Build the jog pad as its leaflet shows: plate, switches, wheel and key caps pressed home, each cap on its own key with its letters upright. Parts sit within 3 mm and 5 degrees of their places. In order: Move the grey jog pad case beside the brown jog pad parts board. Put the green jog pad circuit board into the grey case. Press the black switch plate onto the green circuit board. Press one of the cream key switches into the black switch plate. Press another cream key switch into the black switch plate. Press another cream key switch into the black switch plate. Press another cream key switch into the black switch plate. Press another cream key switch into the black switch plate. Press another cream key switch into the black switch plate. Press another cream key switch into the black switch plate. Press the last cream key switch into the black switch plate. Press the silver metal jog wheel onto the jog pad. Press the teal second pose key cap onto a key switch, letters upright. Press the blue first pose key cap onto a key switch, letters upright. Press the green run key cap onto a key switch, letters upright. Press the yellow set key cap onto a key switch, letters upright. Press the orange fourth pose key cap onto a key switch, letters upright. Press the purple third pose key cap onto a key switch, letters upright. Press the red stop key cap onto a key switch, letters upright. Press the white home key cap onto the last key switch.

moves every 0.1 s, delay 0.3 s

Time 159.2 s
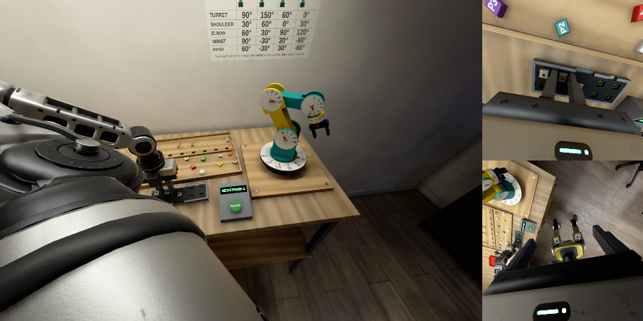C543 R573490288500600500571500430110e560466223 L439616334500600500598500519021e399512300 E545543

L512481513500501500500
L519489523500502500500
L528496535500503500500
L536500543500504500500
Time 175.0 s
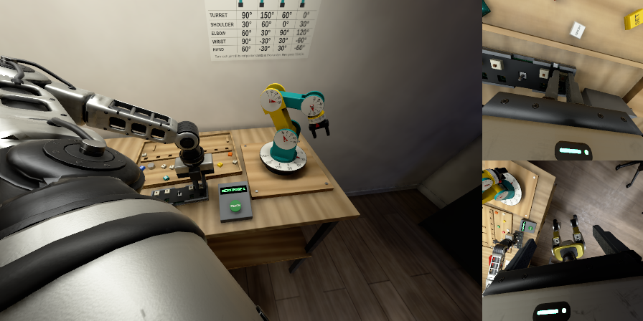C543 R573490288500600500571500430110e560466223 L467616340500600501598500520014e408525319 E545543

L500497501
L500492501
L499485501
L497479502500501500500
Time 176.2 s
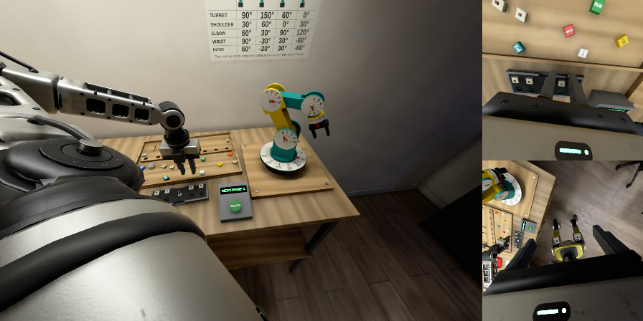C543 R573490288500600500571500430110e560466223 L454606350500600500600500504025e403518311 E545543

L470505522501511501500
L481507515501507501500
L489507509500504501500
hold
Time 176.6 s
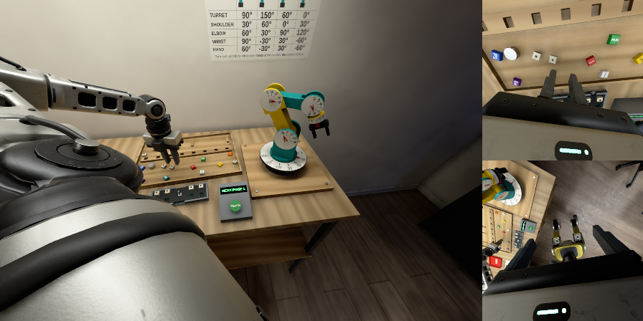C543 R573490288500600500571500430110e560466223 L435607364500600500598500483025e402518309 E545543

L499501500500501500500
hold
L500500500
L500502500
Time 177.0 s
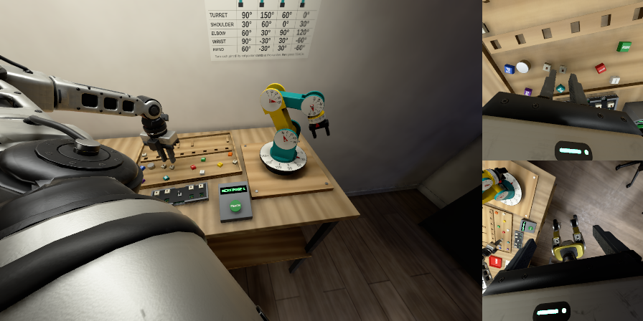C543 R573490288500600500571500430110e560466223 L432609366500600500598500479025e403519311 E545543

L500506500
L500511500
L501514500
L500514500
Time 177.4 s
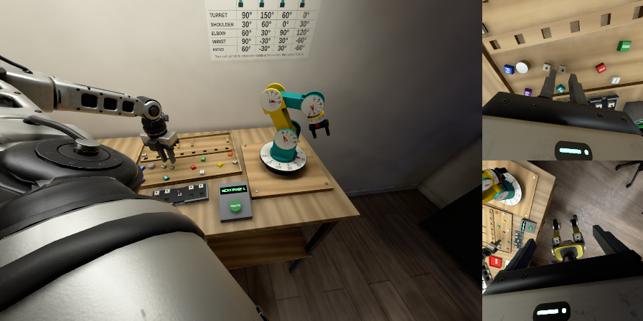C543 R573490288500600500571500430110e560466223 L432610366500600500598500478025e403519311 E545543

L500512500
L500509500
L500506500
hold
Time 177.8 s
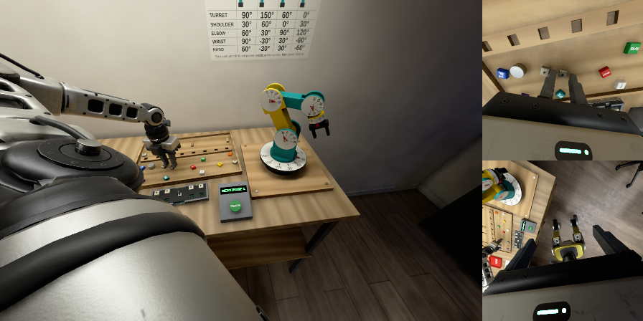C543 R573490288500600500571500430110e560466223 L432615366500600500598500479025e404520313 E545543

L500501500
L500500500500500500483
hold
L500500500
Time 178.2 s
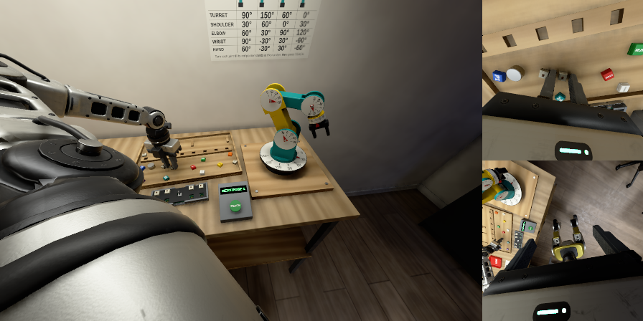C543 R573490288500600500571500430110e560466223 L432617366500600500598500478025e404521314 E545543

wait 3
L500495500
L500488500
L500479497500499500500
L500474492500497500500
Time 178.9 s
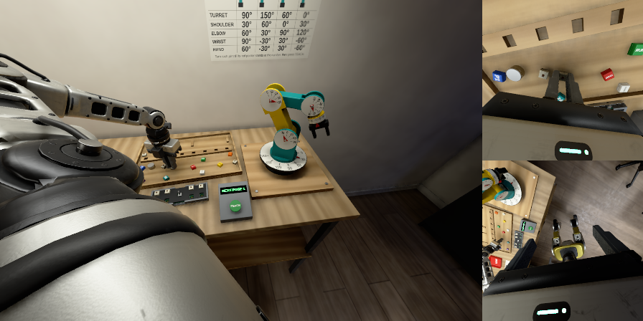C543 R573490288500600500571500430110e560466223 L432617366500600500598500478014e404521313 E545543

L500479481500494500500
L500487470500491500500
L500495457500488500500e491482472
L500498448500485500500e492480468
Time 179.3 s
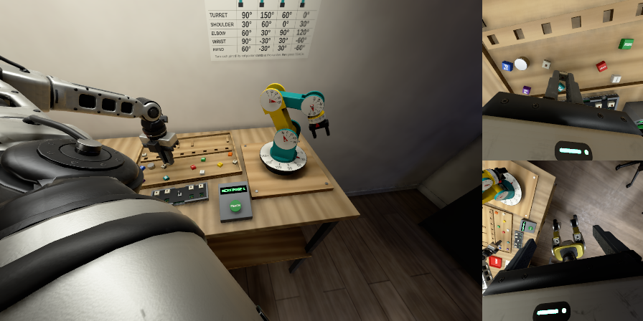C543 R573490288500600500571500430110e560466223 L432608364500600500598500481014e402518310 E545543

L500500444499484500500e494480468
L499500445499484500500
L500502454500487499500
L500504464500490499500
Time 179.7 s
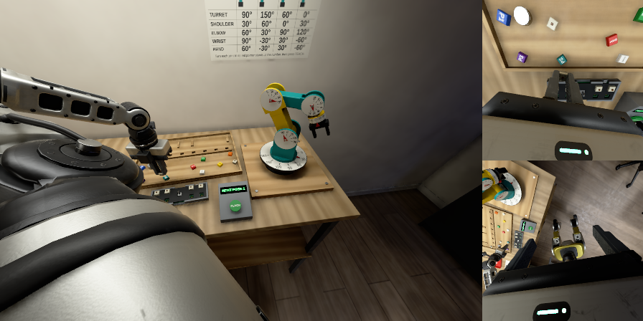C543 R573490288500600500571500430110e560466224 L432606345499600501600501500014e399510298 E545543

L500511478499494500500
L500516488499497500500
L500516495
L500511499500499500500
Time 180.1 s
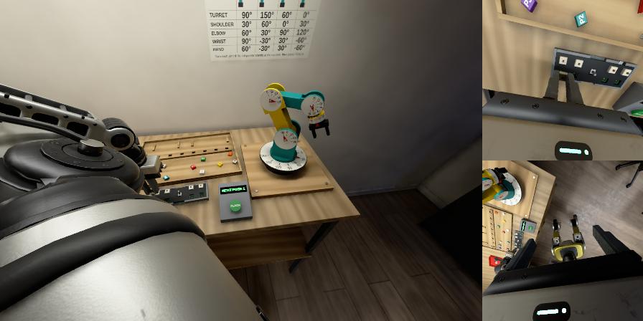C543 R573490288500600500571500430110e560466224 L432607327500600501598500518014e398502287 E545543

L500506500
hold
hold
hold
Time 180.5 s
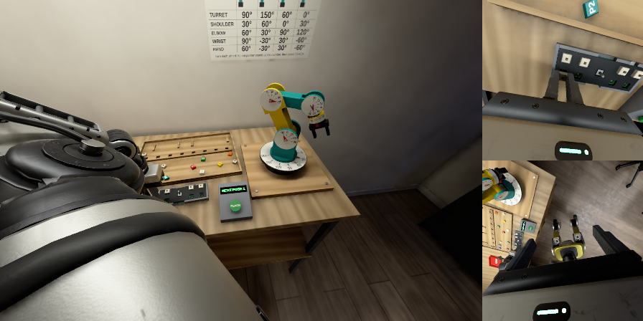C543 R573490288500600500571500430110e560466223 L432613325500600500598500520014e398504290 E545543

L500501501
L500502501
L500503501
L500504500
L500505500
L500505500
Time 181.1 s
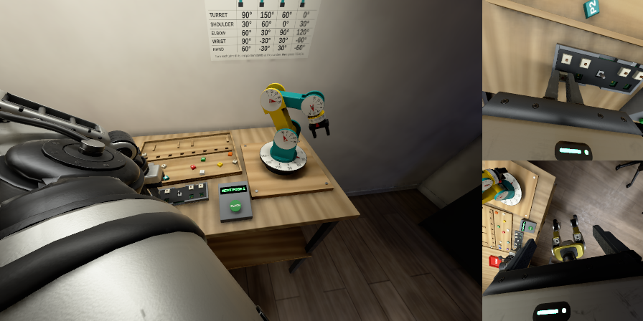C543 R573490288500600500571500430110e560466223 L432614325500600500598500520014e398504291 E545543

L500506500
L500506500
L500508500
L500510500
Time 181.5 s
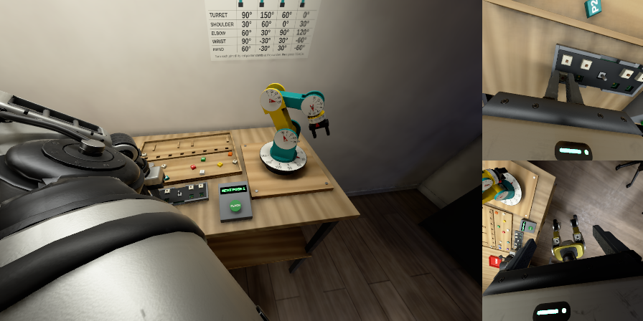C543 R573490288500600500571500430110e560466224 L432615325500600500598500520014e398505293 E545543

L500510501
L500509501
L500503501
L500498500
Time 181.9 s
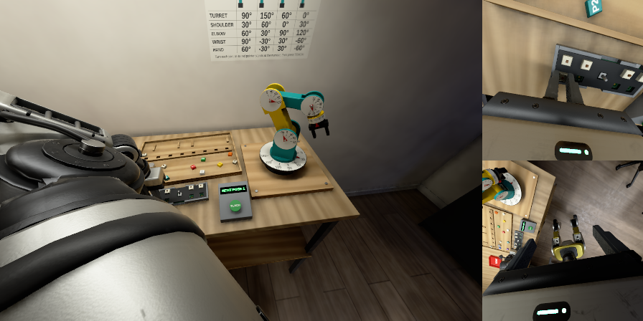C542 R573490288500600500571500430110e560466224 L432616325500600501598500520015e398506294 E545543

L500497500
L500497500
hold
hold
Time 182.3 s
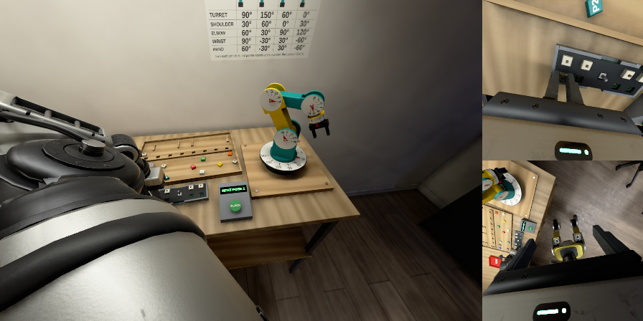C543 R573490288500600500571500430110e560466223 L432616325500600500598500520014e399505292 E545543

hold
L500500500
hold
hold
hold
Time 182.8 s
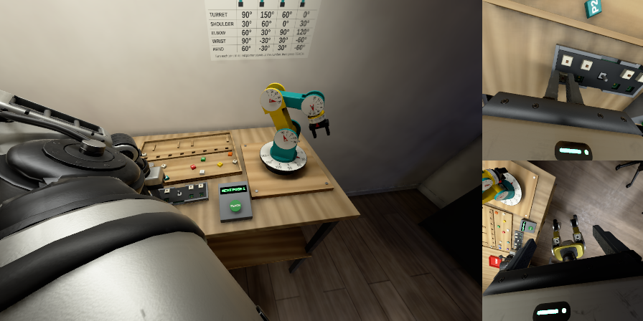C543 R573490288500600500571500430110e560466223 L432615325500600500598500520014e398505293 E545543

L500498500500500500510
L500498500500500500507
L500499499
hold
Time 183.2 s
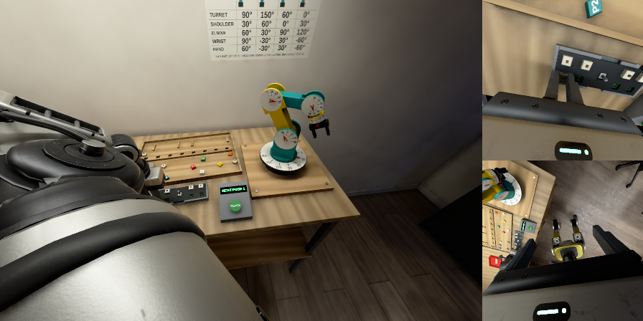C543 R573490288500600500571500430110e560466223 L432616325500600500598500520020e398505293 E545543

hold
L501495500
L501489500
L500482502500501500500
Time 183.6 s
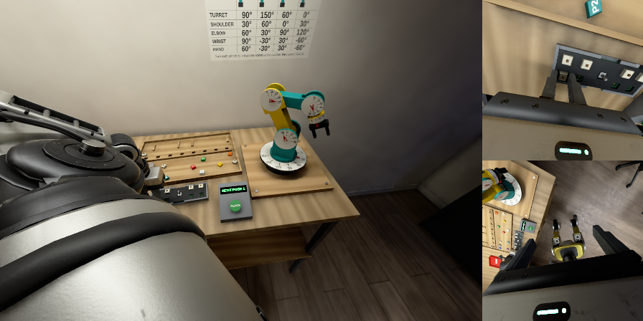C543 R573490288500600500571500430110e560466223 L432615325500600500598500520021e398505293 E545543

L498478506500502500504
L497482516500505500500
L495490526500509500500
L492497539500514500500
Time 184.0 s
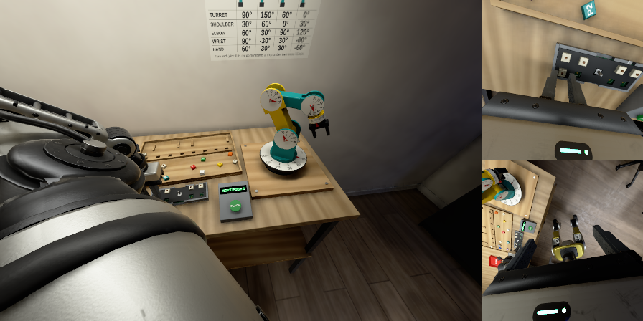C543 R573490288500600500571500430110e560466223 L432609326500600500598500519021e399501288 E545543

L490500548500518500500e499519522
L490500554500519500500e500524526
L490500556500520500500
L490501550500518500500
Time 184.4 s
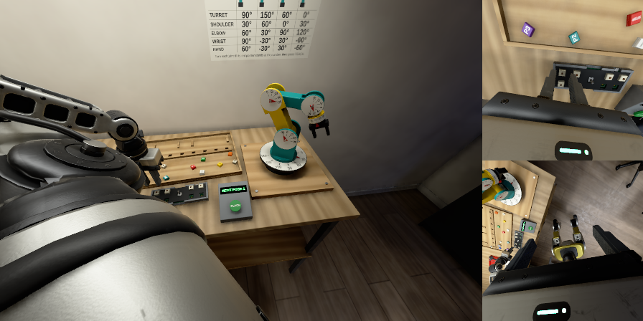C543 R573490288500600500571500430110e560466223 L429606338500600500600500503025e399503291 E545543

L491503542500515500500
L494506530501511500500
L496508519501507501500
L498506509501504501500
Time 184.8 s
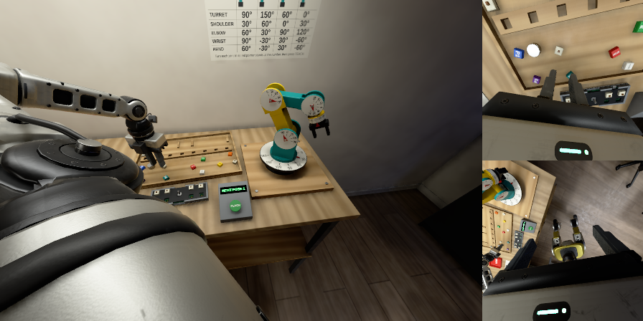C543 R573490288500600500571500430110e560466223 L425606362500600499597499474025e401514305 E545543

hold
hold
hold
L499505500
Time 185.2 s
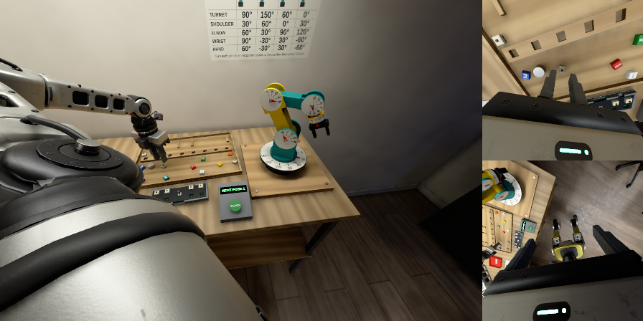C543 R573490288500600500571500430110e560466223 L424609367500600500594500467025e402517309 E545543

L499510500500499500500
L499514500
L500514500
L500513500
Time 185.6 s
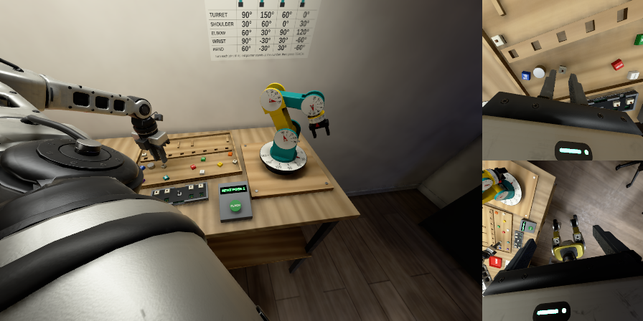C543 R573490288500600500571500430110e560466224 L423611367500600500595500468025e402518310 E545543

L500510500
L500507500
L500504500
hold
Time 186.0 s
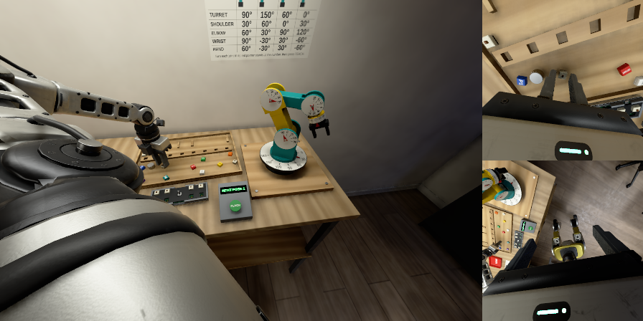C543 R573490288500600500571500430110e560466223 L423616367500600500595500468025e403520312 E545543

hold
L500500500500500500483
hold
hold
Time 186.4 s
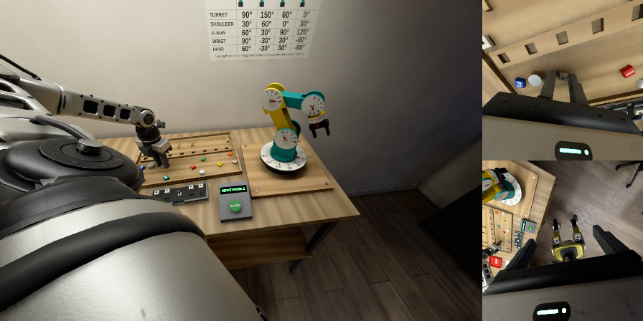C543 R573490288500600500571500430110e560466224 L423617367500600500595500468025e403520312 E545543

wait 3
L500494500
L500487499
L501478496500499500500
L503474492500497500500
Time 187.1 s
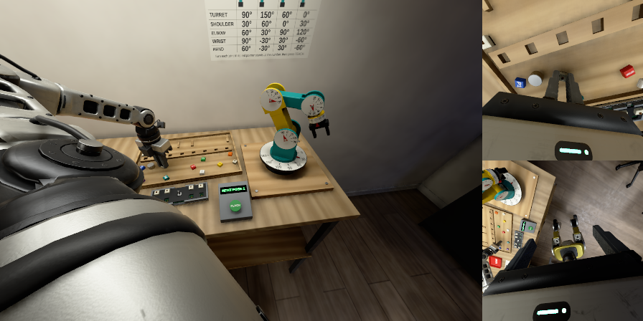C543 R573490288500600500571500430110e560466223 L423617367500600500595500468014e403520312 E545543

L508479481500493500500
L513488470499489500500
L518495458499484500500e494485479
L521499450500481499500
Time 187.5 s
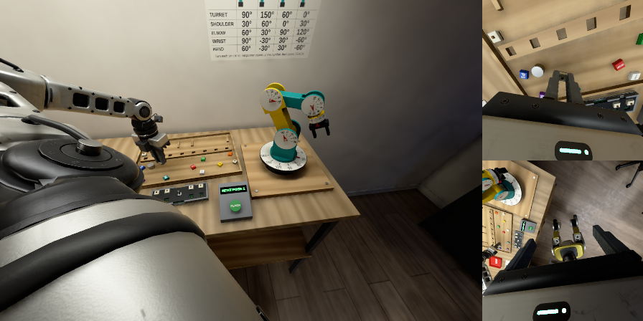C543 R573490288500600500571500430110e560466224 L424608365500600501596500471014e401514306 E545543

L523500446500480499500
L522500446499480500500
L519502454499483500500
L515505465500486499500e499495491
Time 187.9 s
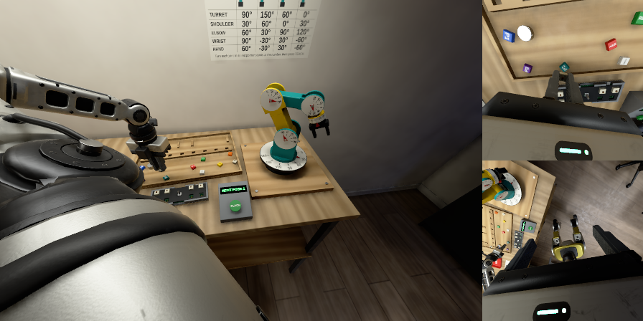C543 R573490288500600500571500430110e560466224 L432606346500600501600500495014e399507297 E545543

L509511478500491499500
L505516488500495500500
L502516495
L501512499
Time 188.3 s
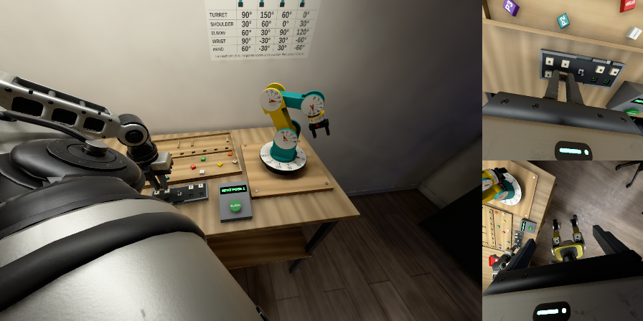C543 R573490288500600500571500430110e560466224 L439607330500600500599500516014e399503293 E545543

hold
hold
hold
L499502501
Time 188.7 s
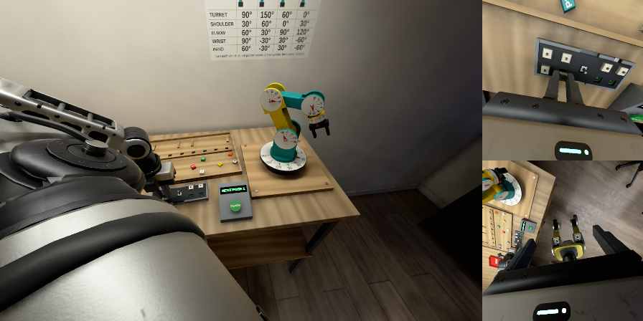C543 R573490288500600500571500430110e560466223 L440613327500600500598500520014e400506297 E545543

L499504501
L499504501
L499504500
L500504500
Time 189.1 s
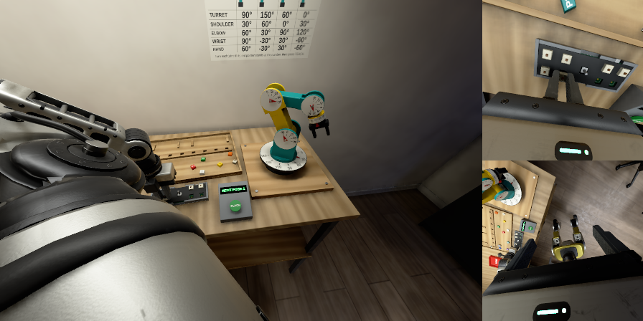C543 R573490288500600500571500430110e560466223 L440614327500600500598500520014e400507298 E545543

L500505500
L500507500
L500507500
L500509500
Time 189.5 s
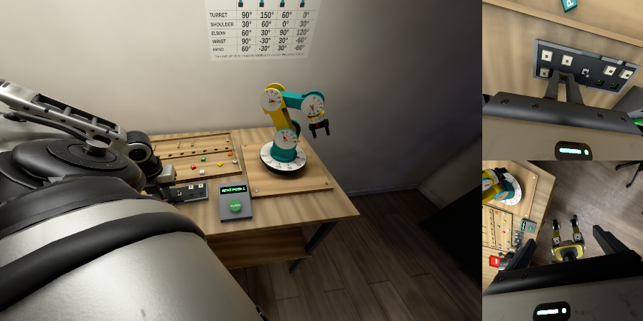C543 R573490288500600500571500430110e560466224 L440615327500600500598500520014e400507299 E545543

L499510501
L499511501
L499509501
L499503500
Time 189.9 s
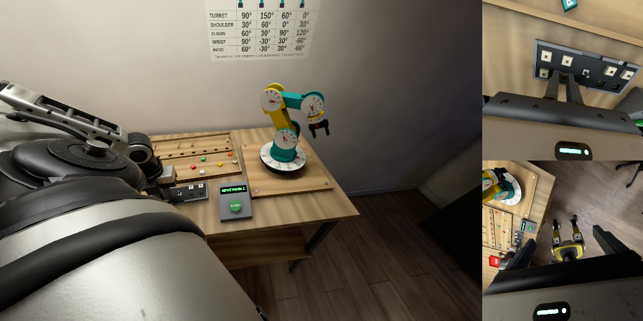C542 R573490288500600500571500430110e560466224 L440616327500600501598500520015e400508300 E545543

L499498500
L499497500
hold
hold
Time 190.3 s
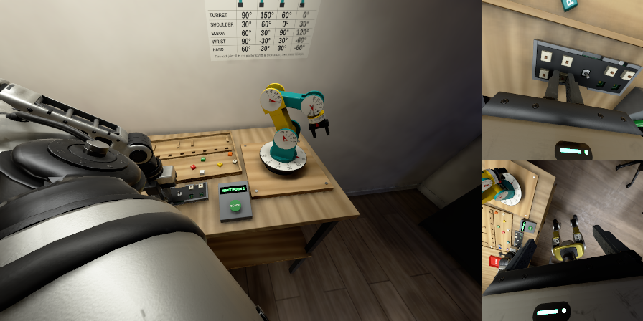C543 R573490287500600500571500430110e560466223 L440616327500600500598500520014e400507299 E545543

hold
L500500500
hold
hold
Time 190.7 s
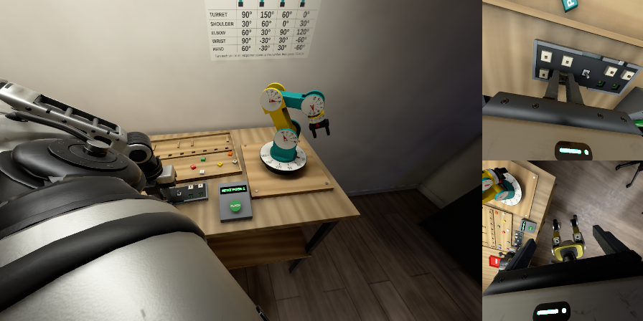C543 R573490288500600500571500430110e560466223 L440616327500600500598500520014e400507299 E545543

hold
L500500500
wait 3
L500500500500500500510
L500500500500500500507
hold
L500496500
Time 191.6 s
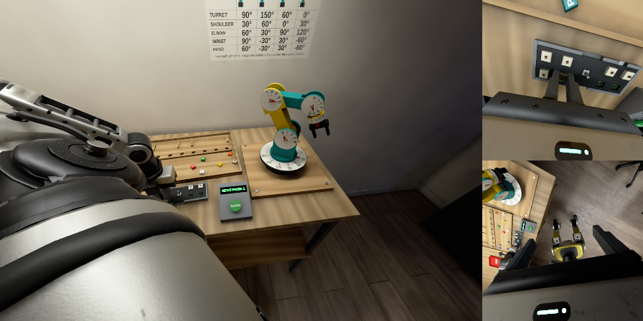C543 R573490288500600500571500430110e560466223 L440616327500600500598500520014e400508299 E545543

L500489500
L502481501500502500500
L505476504500504500507
L512480510500509500500
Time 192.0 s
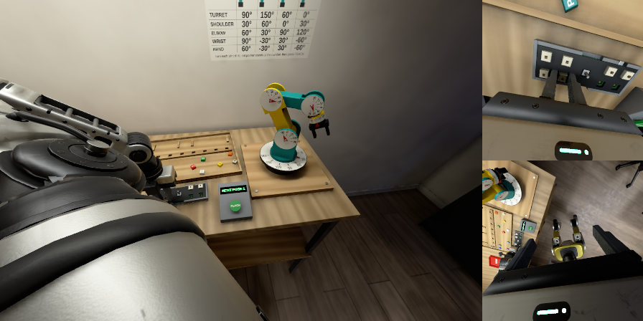C543 R573490288500600500571500430110e560466223 L440615327500600500598500520021e400506298 E545543

L520489517500515500500
L530497526499522500500
L539500533499529500500
L544500537500533500500
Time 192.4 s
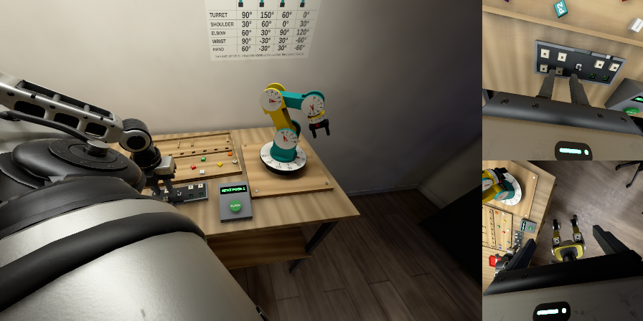C543 R573490288500600500571500430110e560466224 L442607329500600501599500513028e400504296 E545543

L546500539501535500500
L547500539500535500500
L547500539500535500500
L546500540500535499500
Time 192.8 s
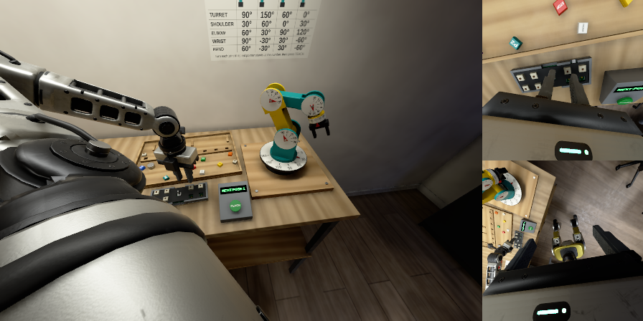C543 R573490288500600500571500430110e560466223 L460606344500600500595500468028e406519315 E545543

L546500539501535499500
L542501535501532500500e539533527
L536503531501528500500
L527505524501521500500
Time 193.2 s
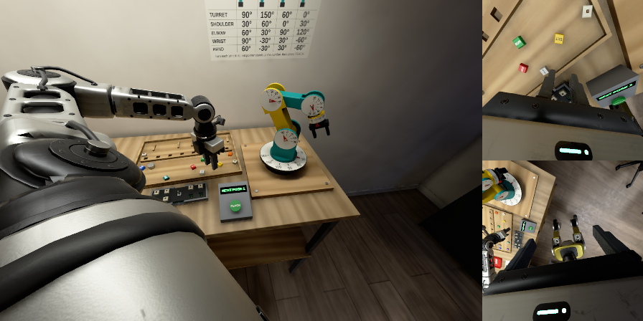C543 R573490288500600500571500430110e560466223 L480606361500600499566499425028e419537330 E545543

L517508515501514500500
L509506508501507500500
L503503503
hold
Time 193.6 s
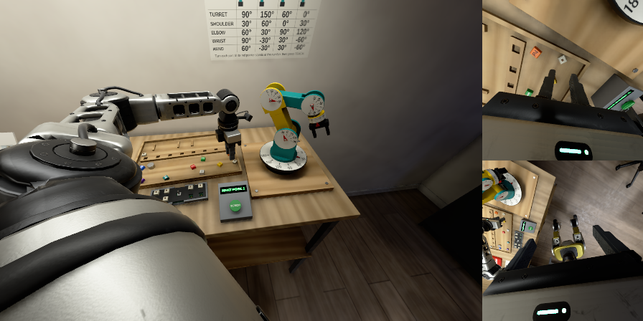C543 R573490288500600500571500430110e560466224 L494607372500600499535499406028e432545337 E545543

hold
hold
L500501500
L499505500
